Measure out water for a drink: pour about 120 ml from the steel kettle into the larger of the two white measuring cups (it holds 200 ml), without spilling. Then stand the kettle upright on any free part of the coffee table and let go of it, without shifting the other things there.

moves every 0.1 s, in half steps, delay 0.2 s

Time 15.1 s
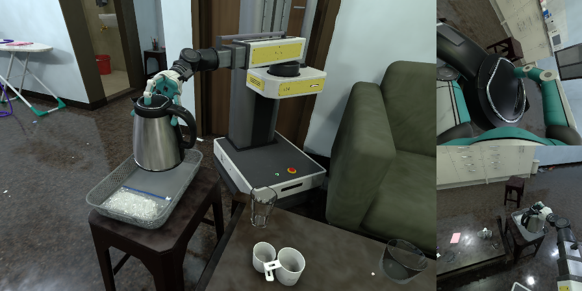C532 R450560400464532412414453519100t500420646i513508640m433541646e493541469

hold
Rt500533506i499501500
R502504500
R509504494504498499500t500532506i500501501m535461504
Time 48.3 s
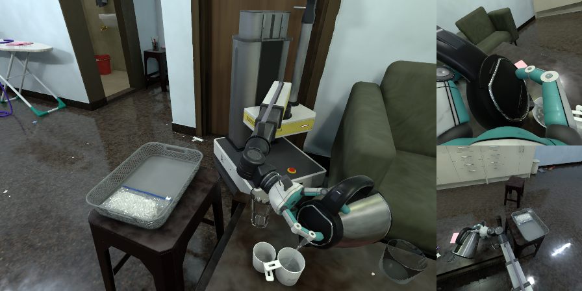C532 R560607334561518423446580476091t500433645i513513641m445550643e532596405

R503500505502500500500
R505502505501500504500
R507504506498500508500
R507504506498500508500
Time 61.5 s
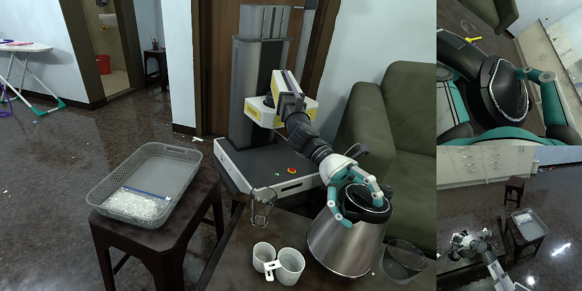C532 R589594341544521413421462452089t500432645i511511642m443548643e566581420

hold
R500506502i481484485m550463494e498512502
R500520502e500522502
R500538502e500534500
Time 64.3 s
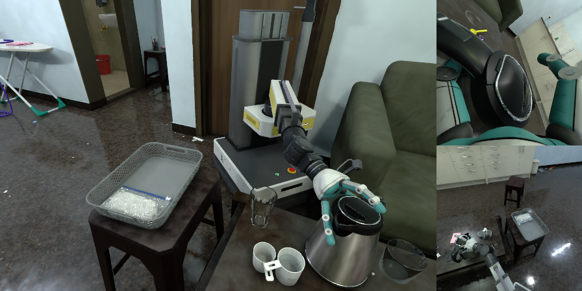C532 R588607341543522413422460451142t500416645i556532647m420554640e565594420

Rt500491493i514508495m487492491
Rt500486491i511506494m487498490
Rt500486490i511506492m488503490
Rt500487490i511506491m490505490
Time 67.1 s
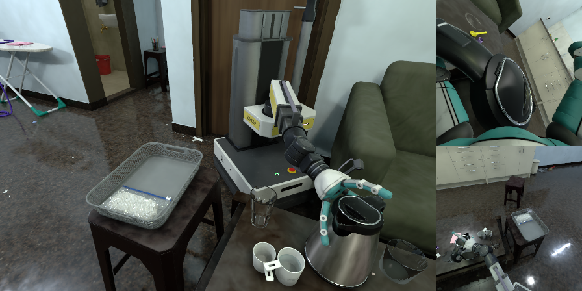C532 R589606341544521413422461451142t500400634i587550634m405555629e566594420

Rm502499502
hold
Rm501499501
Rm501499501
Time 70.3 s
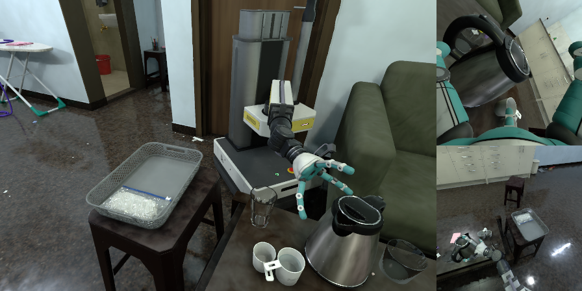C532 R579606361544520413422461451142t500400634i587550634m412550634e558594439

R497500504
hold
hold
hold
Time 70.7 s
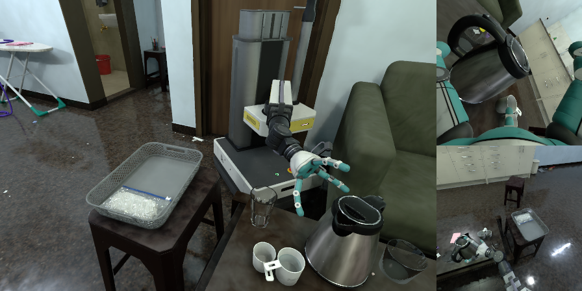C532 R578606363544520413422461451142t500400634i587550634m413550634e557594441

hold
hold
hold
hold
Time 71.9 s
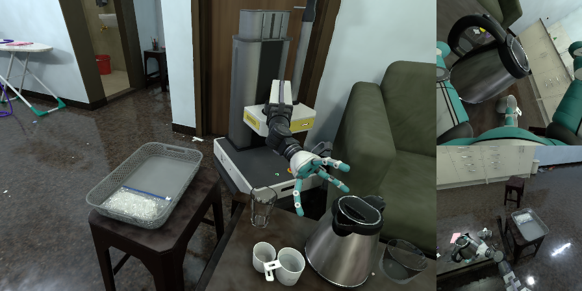C532 R578606363544520413422461451142t500400634i587550634m413550634e557594441

hold
hold
hold
hold
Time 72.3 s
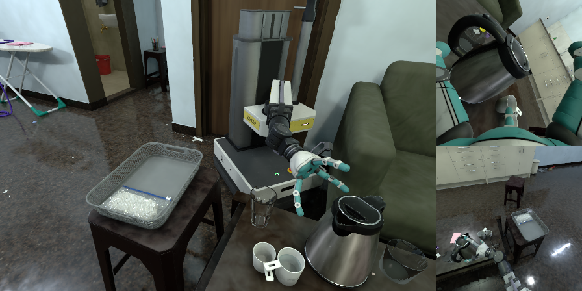C532 R578606363544520413422461451142t500400634i587550634m413550634e557594441

done
